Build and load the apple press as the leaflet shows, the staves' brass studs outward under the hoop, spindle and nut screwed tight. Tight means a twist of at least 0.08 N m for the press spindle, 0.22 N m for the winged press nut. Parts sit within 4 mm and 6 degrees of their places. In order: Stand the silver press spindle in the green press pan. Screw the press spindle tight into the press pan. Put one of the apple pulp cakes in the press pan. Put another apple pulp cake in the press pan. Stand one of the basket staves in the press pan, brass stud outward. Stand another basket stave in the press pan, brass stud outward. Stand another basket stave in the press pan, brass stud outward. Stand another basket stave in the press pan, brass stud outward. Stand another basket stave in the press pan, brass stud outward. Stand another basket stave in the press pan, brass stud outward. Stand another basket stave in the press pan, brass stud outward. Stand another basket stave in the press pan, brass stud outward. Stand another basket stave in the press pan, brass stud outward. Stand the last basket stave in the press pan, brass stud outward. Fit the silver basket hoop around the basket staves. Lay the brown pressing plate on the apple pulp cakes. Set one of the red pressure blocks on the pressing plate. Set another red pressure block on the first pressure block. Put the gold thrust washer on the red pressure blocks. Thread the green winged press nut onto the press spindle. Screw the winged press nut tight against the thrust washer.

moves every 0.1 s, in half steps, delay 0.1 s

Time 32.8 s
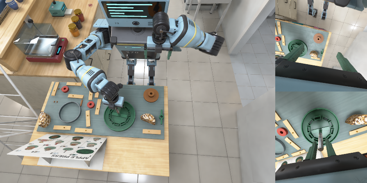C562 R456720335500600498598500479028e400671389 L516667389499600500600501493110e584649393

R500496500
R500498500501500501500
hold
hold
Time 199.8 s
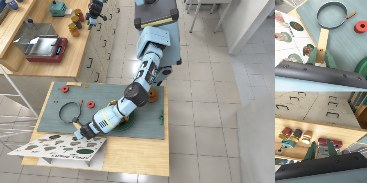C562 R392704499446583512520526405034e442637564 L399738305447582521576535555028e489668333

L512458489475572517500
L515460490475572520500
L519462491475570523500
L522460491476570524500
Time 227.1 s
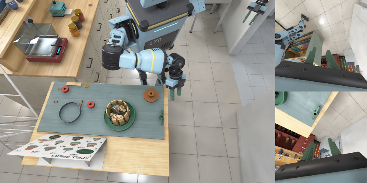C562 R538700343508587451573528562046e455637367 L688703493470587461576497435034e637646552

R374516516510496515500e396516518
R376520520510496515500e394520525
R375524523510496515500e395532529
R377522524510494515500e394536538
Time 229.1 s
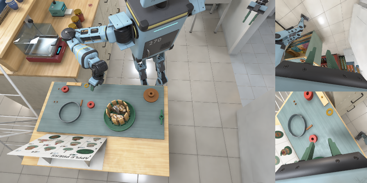C562 R407731379455589491535527590046e382674445 L688703493470587461576497435034e638646552

R390542558525488534500e503466543
R395542559526486538500e503464521
R407544561530484543500e499468493
R423542561531484544500e498476464
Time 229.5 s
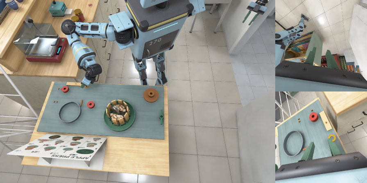C562 R381742394431572503518514597046e383667450 L688703493470587461576497435034e637646552

R452532548527486540500
R477522534521488530500e499490439
R492512518512494516500e501492451
R497506508505498506500e503494470
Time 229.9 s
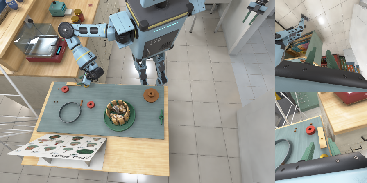C562 R374747401416554506508501600046e382664440 L688703493470587461576497435034e637646552

R500502503501500501500
hold
hold
hold
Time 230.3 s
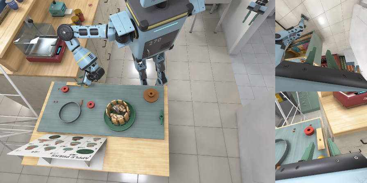C562 R374747402416553507508500600046e383664438 L688703493470587461576497435034e637646552

hold
hold
R500500497
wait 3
R489514499
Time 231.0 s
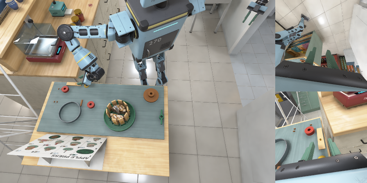C562 R374747402416553507508500600046e383664438 L688703493470587461576497435034e637646552

R478528496
R475534496
R476532497
R480528499
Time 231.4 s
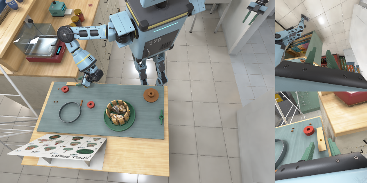C562 R369753401415553507508500600046e383665434 L688703493470587461576497435034e637646552

R483524502499500499460e504498475
R490514501499500499460
R497506500500500500461
hold
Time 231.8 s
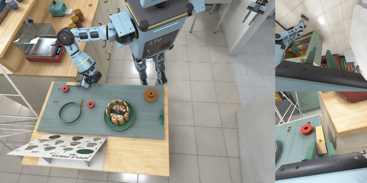C562 R366757401415553506508501600027e383665431 L688703493470587461576497435034e637646552

hold
hold
R499478499
R502452496502498496500
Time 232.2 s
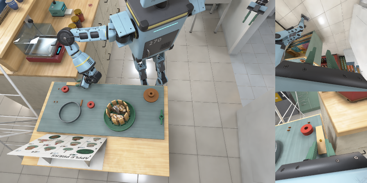C562 R366754401416554506508500600027e383664432 L688703493470587461576497435034e637646552

R510428491507494481500
R521416479510486469500e507444592
R532412461513484464500e511454579
R544414444514484461500e510470544
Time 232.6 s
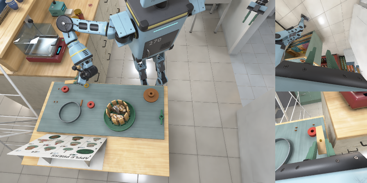C562 R372736395430572504497491600027e384653449 L688703493470587461576497435034e637646552

R555424429512484462500e504488510
R561432421512484465500e497504481
R563442417512484465500e494518454
R566448415512486465500e492524434
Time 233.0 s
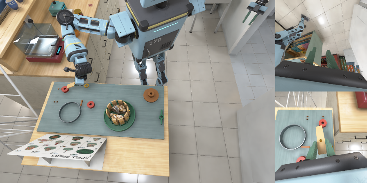C562 R385721377452588504482486597027e384653446 L688703493470587461576497435034e638646552

R570454413512486468500e495528419
R573462411512486468500e501532408
R575468409512488468500e507536400
R576472408510488469500e516538395
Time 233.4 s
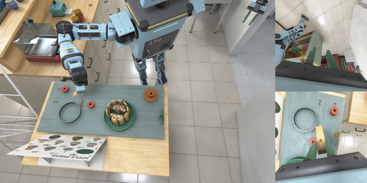C562 R399714360471595508470483594027e384660427 L688703493470587461576497435034e638646552

R579478408510486469500
R582486408510486467500
R582492408511486464500
R583502410512484462500
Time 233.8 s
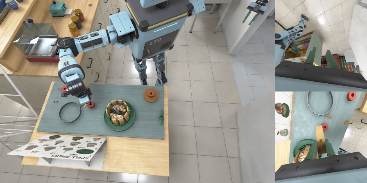C562 R419710338499599516454485588027e392668403 L688703493470587461576497435034e637646552

R584516414514482461500
R582530421515482457500
R573548438514482455500
R559560458512484457500
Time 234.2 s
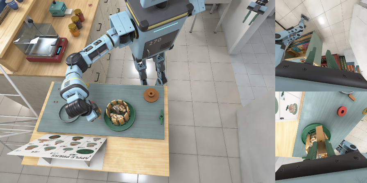C562 R436718323527592529439494579027e406677383 L688703493470587462576497435034e637646552

R537558481510488467500
R519546497507492478500
R507526502503494489500
R503510500502498496500
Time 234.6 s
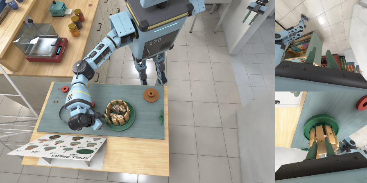C562 R440726321539585535434499575027e412682379 L688703493470587461576497435034e637646552

hold
R500502500
R499502501500500500500
Re497492503
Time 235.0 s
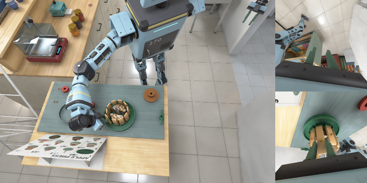C562 R441726321539585535433499575027e412682379 L688703493470587461576497435034e637646552

hold
hold
R505502506
R512502511500500497500
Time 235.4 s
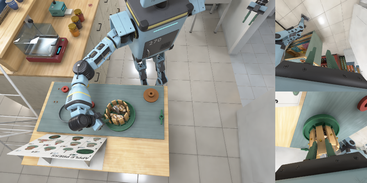C562 R441726322539585535433500575027e412681379 L688703493470587461576497435034e637646552

R509504510
R505508506
hold
hold
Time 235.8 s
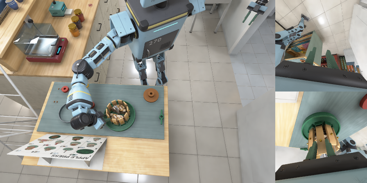C562 R442728323540584535434500575027e410682380 L688703493470587461576497435034e637646552

hold
R500500500
R500502500500498503500
R500506500
R500508500
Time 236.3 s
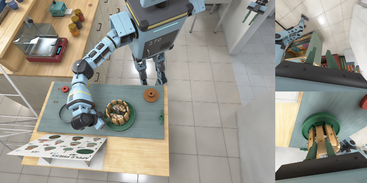C562 R443728323539585536433500574027e411682380 L688703493470587461576497435034e637646552

R499510501
R499510501
R500510500
R500510500
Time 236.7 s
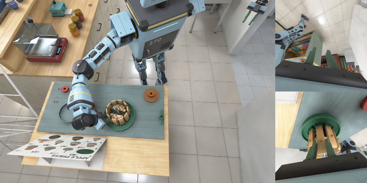C562 R442730323539585536433500574027e411682380 L688703493470587461576497435034e637646552

R500510500
R500510500
R500510500
R500510500
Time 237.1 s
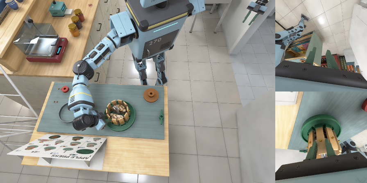C562 R442733323539585536433500574027e411683380 L688703493470587461576497435034e637646552

R500510500
R500510500
R500508500
hold
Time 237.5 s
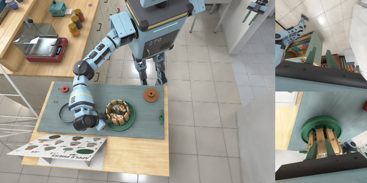C562 R442734323539585536433500574027e411684380 L688703493470587461576497435034e637646552

hold
R500502500500500500515
R500502500500500500507
hold
hold
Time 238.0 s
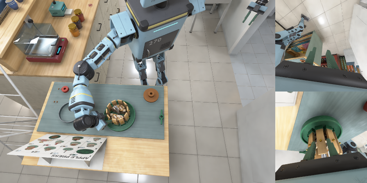C562 R442735323539585536433500574034e411684380 L688703493470587461576497435034e637646552

hold
hold
R497492497
R491478492
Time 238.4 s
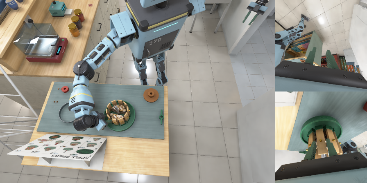C562 R442734323539585536433500574034e411684380 L688703493470587461576497435034e637646552

R482466489497500503500
R477462489491498505500
R458466498487494509500
R429478507482490513500
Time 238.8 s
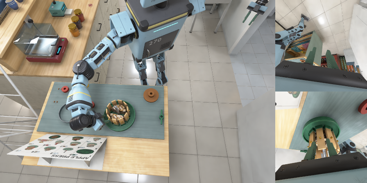C562 R438727321536587532432501573034e409681381 L688703493470587461576497435034e637646552

R404494516479488516500
R391508519481490514500
R388516522484492515494
R390524523484492515500
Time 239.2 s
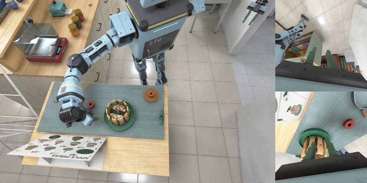C562 R417727325524595522427503568034e400676391 L688703493470587461576497435034e637646552

R392530524484490515500
R394534525484490515500
R402540523484490515500
R415544519485490516500
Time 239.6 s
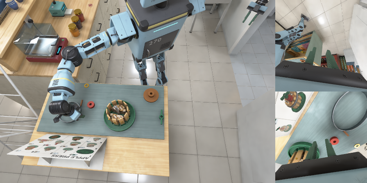C562 R393734330512599511422503562028e393670401 L688703493470587461576497435034e637646552

R437542513485492516500
R463536506487492512500
R481526503491494508500
R493514501
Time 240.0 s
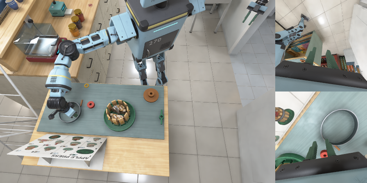C562 R382742332502600501417501556028e391667406 L688703493470587461576497435034e637646552

R499504499497500503500
hold
R500500500
hold
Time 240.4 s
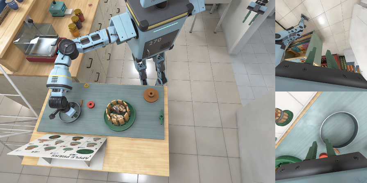C562 R381743332500600500417500556028e390667406 L688703493470587461576497435034e637646552

hold
R499520499
R500542497
R502548496501498499500
R500542497
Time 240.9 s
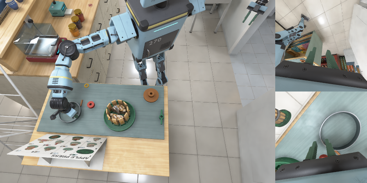C562 R381749332500600500417500556028e392670404 L688703493470587461576497435034e637646552

R500538500
R500530500500500500472
R500518500
hold
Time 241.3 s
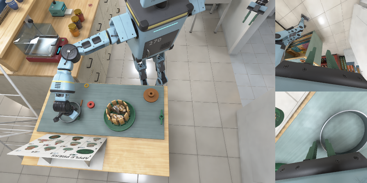C562 R381757332501600500417501555007e393672402 L688703493470587461576497435034e637646552

hold
hold
hold
R499476499
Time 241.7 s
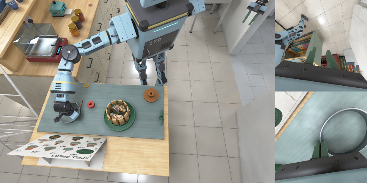C562 R381757332501600500417501556003e393672402 L688703493470587461576497435034e637646552

R501448499
R507424499501502501500
R517408498501504501500e490480522
R536398495e490488522
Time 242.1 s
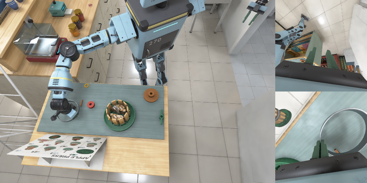C562 R383742331501600500418500557003e391668405 L688703493470587461576497435034e637646552

R556398493500504500500e495488512
R574404490500504500500e500494500
R586414491501504501500
R596418487
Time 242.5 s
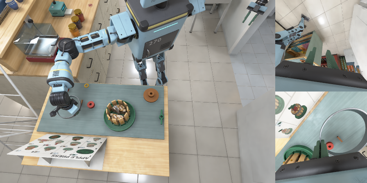C562 R398721330500600500419500559003e390666407 L688703493470587461576497435034e637646552

R603432489501502499500
R608438486500504500500
R611446487
R614456487500502500500
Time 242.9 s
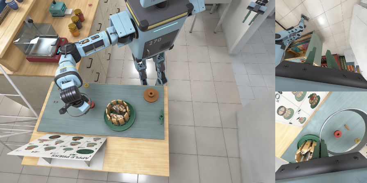C562 R424706327500600500421500561003e395670398 L688703493470587461576497435034e638646552

R617464487501504499500
R621474488
R623486487500504500500
R621506486
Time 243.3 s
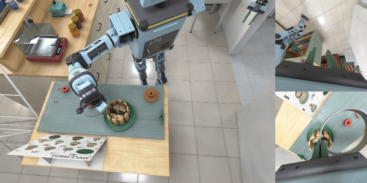C562 R450701324501600500423501564003e406676383 L688703493470587461576497435034e637646552

R615526488501504501500e558510448
R594550491501504501500e543508464
R570566494500504500500
R538566498
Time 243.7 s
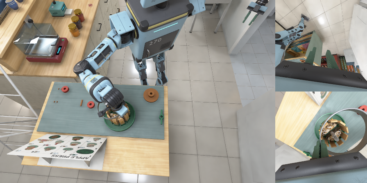C562 R468711322500600500425500566003e417679375 L688703493470587461576497435034e637646552

R513550499500502500500
R503528500500502500500
R501512501
hold
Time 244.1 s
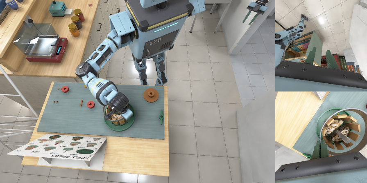C562 R470719322500600500426500567003e417682375 L688703493470587461576497435034e637646552

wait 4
R499498501501500501500
hold
hold
hold
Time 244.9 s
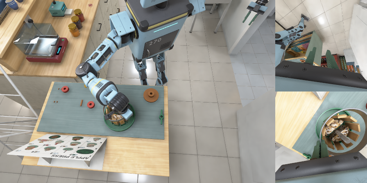C562 R470719322500600500426500567003e417682375 L688703493470587461576497435034e637646552

R500500503
R501504504
R503508506501500501500
R503510506
R503508506501500501500
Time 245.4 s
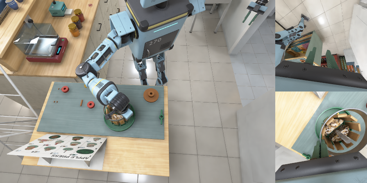C562 R470721323500600501426499567003e416682375 L688703493470587461576497435034e637646552

R501508504
R501508501
R501508501
R501510501
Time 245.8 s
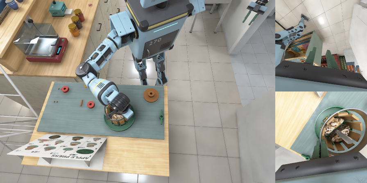C562 R470722323499600501426499567003e416683376 L688703493470587461576497435034e637646552

R500510500501500501500
R499510501
R500508500
R500508500
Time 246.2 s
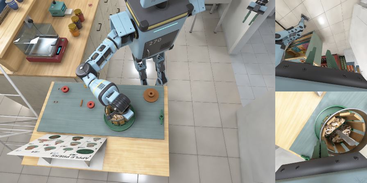C562 R470725323499600501426499567003e416683376 L688703493470587461576497435034e637646552

R500510500
R500508500
R500498500
hold
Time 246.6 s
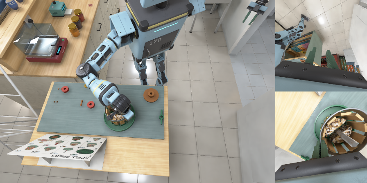C562 R471726323499600501426498567003e416684376 L688703493470587461576497435034e637646552

hold
hold
hold
hold
R500500500500500500514
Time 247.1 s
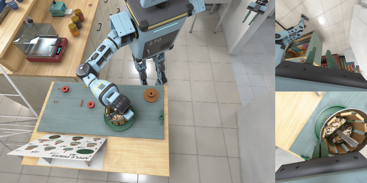C562 R471726323499600501426499567003e416684376 L688703493470587461576497435034e637646552

R500500500500500500510
hold
hold
hold
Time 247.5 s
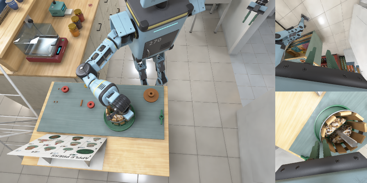C562 R471726323499600501426499567013e416684376 L688703493470587461576497435034e637646552

R500486500
R501468501
R517464519500496500500
R536472543500494500500
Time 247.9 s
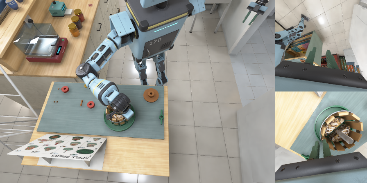C562 R472720325499600501425499566013e417682375 L688703493470587461576497435034e637646552

R552488564500494500500
R563502580499494499540
R570516588501494499540
R570524588501496499540
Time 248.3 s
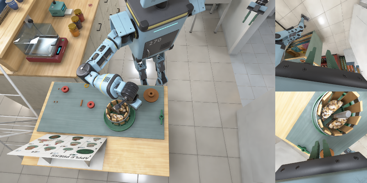C562 R485720341500600500422499563027e418684374 L688703493470587461576497435034e637646552

R569530586500496500540
R569534586500494500527e534520483
R567538585501494499500
R565542582501496499500
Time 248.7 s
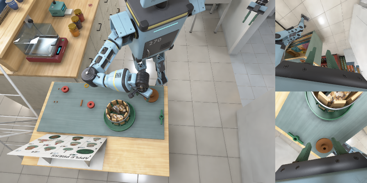C562 R500728360499600500420500560068e426689371 L688703493470587461576497435034e637646552

R560546573501496499500
R550546562501494499500
R534542544
R520536525500496500500
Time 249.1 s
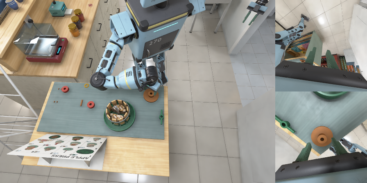C562 R511738374500600500418500557068e435697369 L688703493470587461576497435034e637646552

R509522510
R504510504
hold
hold
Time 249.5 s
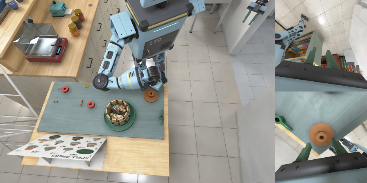C562 R512741375500600500417500556068e437699369 L688703493470587461576497435034e637646552

hold
R497522500499498499500
R497544500
R496550501
R499544501
